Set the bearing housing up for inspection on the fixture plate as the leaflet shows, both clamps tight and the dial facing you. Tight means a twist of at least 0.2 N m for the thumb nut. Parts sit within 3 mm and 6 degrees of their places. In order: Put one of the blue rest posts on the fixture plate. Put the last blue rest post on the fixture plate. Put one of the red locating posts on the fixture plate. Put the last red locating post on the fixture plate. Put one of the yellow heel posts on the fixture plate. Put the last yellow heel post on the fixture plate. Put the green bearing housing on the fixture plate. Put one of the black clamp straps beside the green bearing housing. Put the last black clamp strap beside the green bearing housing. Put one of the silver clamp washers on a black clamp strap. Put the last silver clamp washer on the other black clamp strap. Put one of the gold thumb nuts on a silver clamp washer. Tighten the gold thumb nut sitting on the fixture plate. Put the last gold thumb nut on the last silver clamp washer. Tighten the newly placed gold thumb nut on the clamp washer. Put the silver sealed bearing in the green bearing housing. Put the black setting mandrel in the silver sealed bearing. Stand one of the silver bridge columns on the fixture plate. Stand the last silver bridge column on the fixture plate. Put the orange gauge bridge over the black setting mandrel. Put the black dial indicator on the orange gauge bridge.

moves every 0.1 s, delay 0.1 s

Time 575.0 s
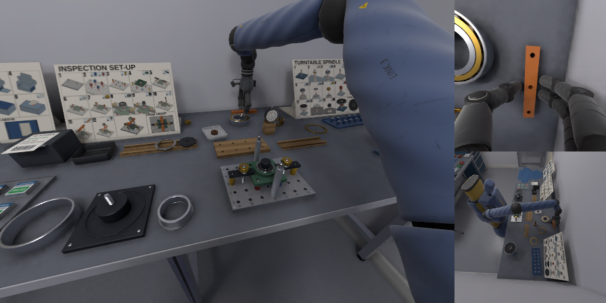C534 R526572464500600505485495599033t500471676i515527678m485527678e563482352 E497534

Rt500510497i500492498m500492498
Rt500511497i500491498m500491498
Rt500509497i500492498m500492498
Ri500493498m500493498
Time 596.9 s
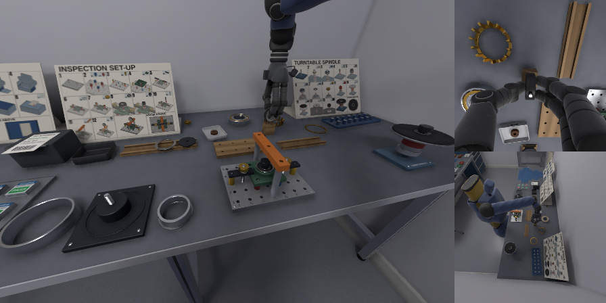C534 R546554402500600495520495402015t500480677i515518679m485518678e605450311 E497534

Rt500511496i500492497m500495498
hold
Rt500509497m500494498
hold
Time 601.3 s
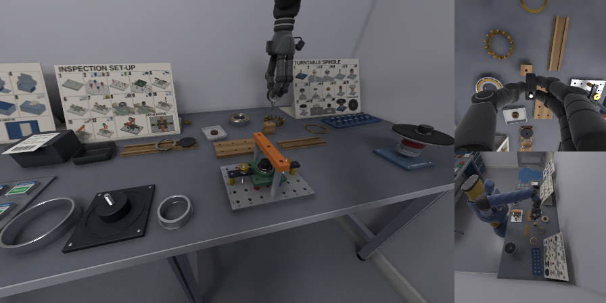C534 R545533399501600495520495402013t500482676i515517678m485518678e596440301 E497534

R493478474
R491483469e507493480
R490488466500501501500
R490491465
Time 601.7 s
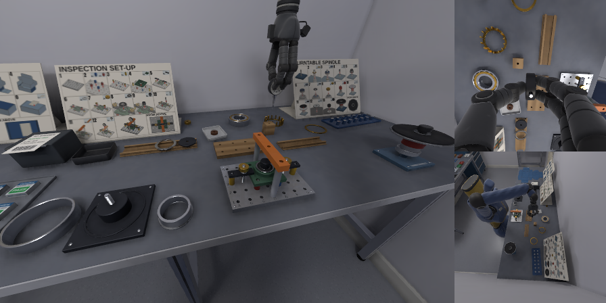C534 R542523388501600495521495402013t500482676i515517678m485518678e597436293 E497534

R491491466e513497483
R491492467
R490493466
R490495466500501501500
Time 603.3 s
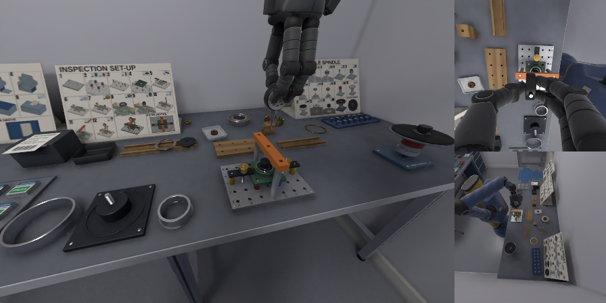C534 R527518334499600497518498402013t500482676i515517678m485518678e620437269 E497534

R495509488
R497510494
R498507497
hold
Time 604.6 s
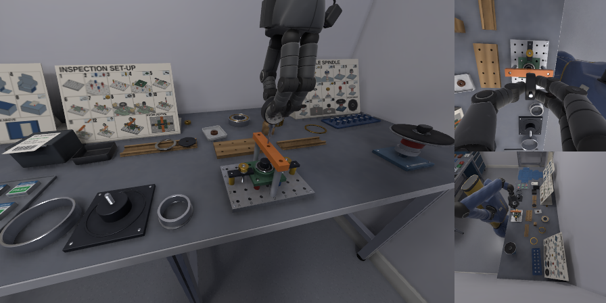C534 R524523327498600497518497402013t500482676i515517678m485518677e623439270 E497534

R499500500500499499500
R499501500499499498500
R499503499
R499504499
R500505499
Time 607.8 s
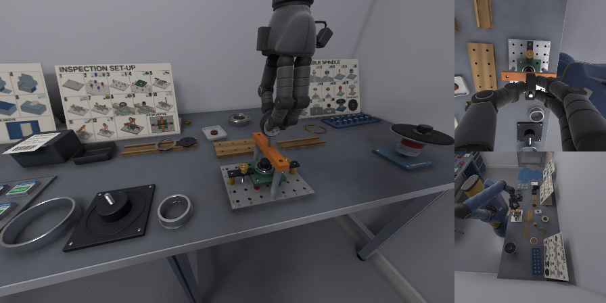C534 R524531327500600496519496402013t500481676i515517678m485518677e624441274 E497534

R499502499
R499503500
R499502499
R499502499
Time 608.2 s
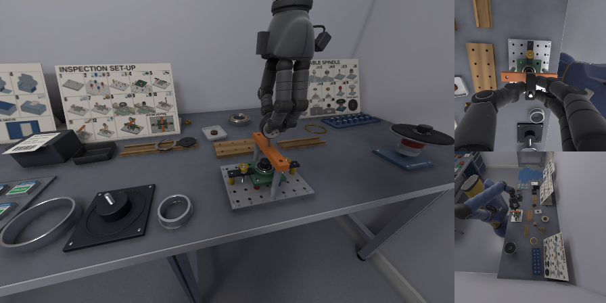C534 R524532327500600496519496402013t500481676i515517678m485518677e624441275 E497534

R499502499e506507509
R500502500e508510514
R500502500
R499502499e505506509
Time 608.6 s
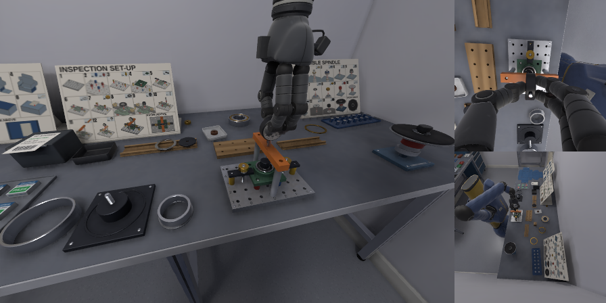C534 R525534328500600496519496402013t500481676i515517678m485517677e626444279 E497534

R498501498
R498501499
R499501499
R499501499
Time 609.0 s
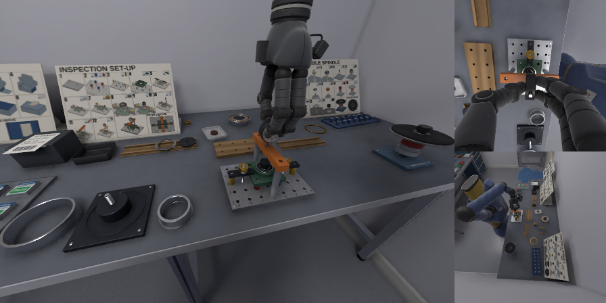C534 R524535327500600496519496402013t500481676i515517678m485518677e626445281 E497534

hold
R499500499
R499500499
R500500499
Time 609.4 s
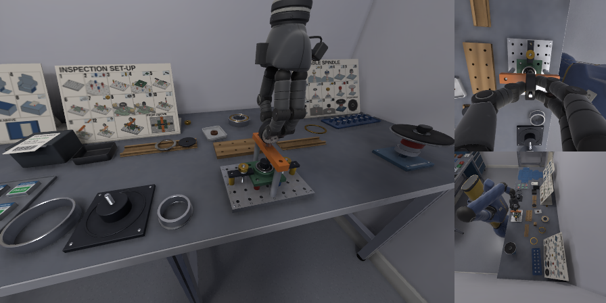C534 R524536327500600496519496402013t500481676i515517678m485518677e627445282 E497534

hold
R499499499
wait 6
Rt500508497m500495498
Rt500504499i500497499m500498499
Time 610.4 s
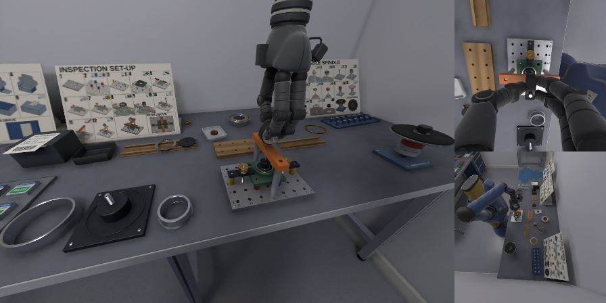C534 R524536327500600496519496402013t500481676i515517678m485518677e627445282 E497534

Rt500499500i500501500m500501500
Rt500498500i500502500m500501500
Rt500497500i500503500m500503500
Rt500496500i500504500m500504500
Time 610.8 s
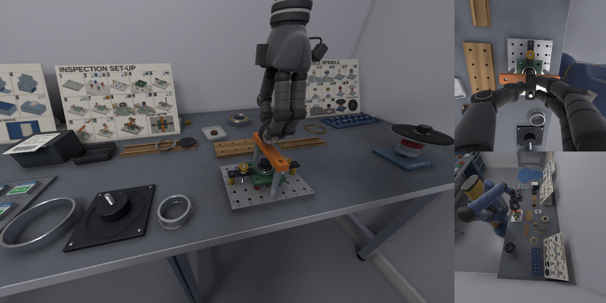C534 R524536327500600496519496402017t500480676i515519678m485519678e627445282 E497534

Rt500494500i500506500m500506500
Ri500505500
hold
hold
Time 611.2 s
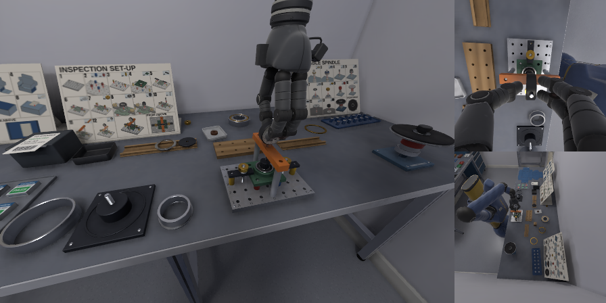C534 R524536327500600496519496402028t500474676i515525678m485525678e627445282 E497534

Rt500498500i500502500m500502500
R499498498t500496500i500504500m500503500
R499497498t500498500i500502500m500502500
R499493498t500496500i500504500m500504500
R499488498
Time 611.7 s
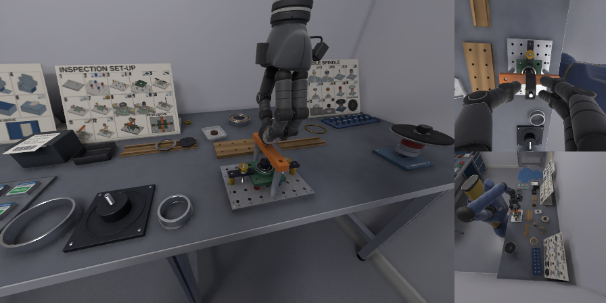C534 R524536327500600496519496402035t500471676i515528678m485528678e627445282 E497534

R499481498
R499476498t500498500i500502500m500502500
R499472498t500490500i500510500m500510500e493490483
R498469499t500482500i500518500m500518500
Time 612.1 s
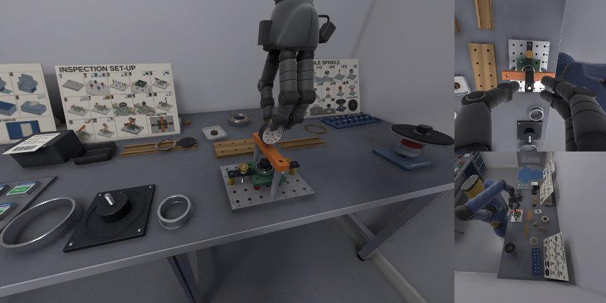C534 R525527327500600496519496402041t500467677i515531678m485531678e626443278 E497534

R493469501t500482500i500518500m500518500
R486472504
R478479506t500495500e475486497
R473485508502499500500
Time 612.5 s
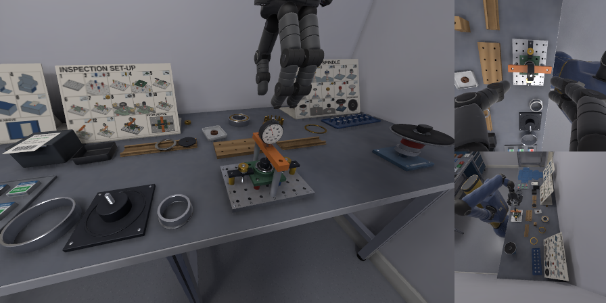C534 R522516328500600496519496402077t500449677i515549678m485549678e619437273 E497534

R470488508
R470489507502499500500
R470490507
R471490507502500500500
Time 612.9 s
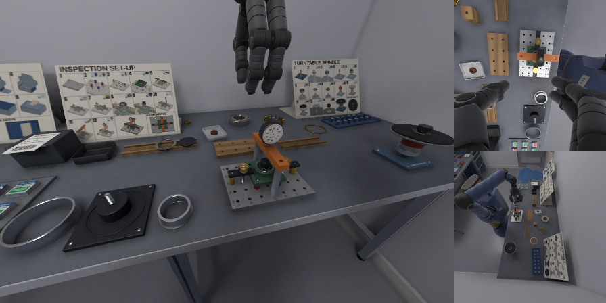C534 R509510332500600498520498402080t500448677i515550678m485550678e607433275 E497534

R475492507e480494504
R480493505
R485494503501500500500
R488496502
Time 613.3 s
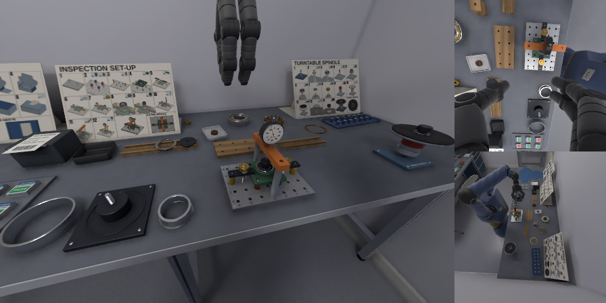C534 R500507335500600499520499402080t500448677i515550678m485550678e597429277 E497534

R492497501
R496498500
hold
hold
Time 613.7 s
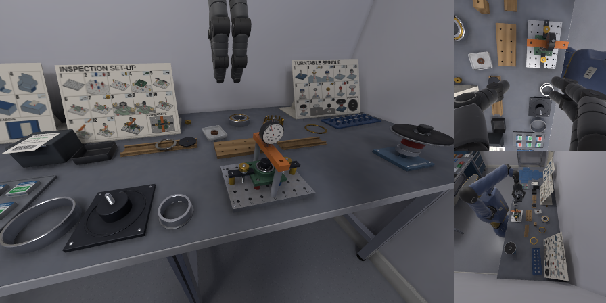C534 R497507336501600500520499402080t500448677i515550678m485550678e594429277 E497534

hold
hold
hold
hold
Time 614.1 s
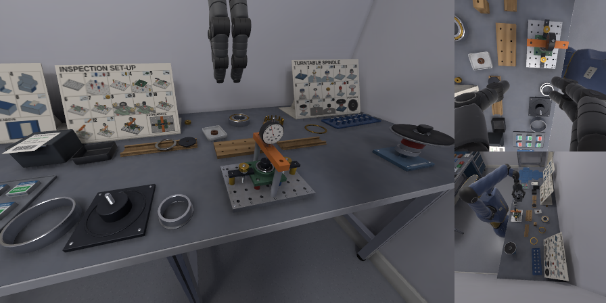C534 R497507336500600500520500402080t500448677i515550678m485550678e594429278 E497534

hold
hold
hold
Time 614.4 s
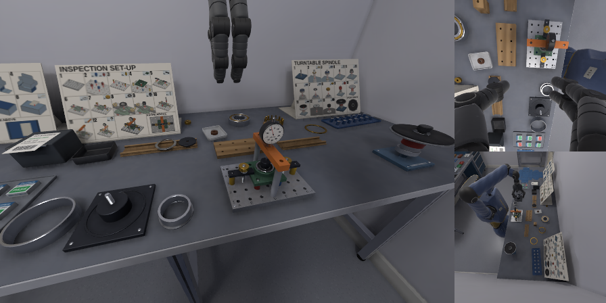C534 R497507336500600500520500402080t500448677i515550678m485550678e594429278 E497534

hold
hold
hold
hold
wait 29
done
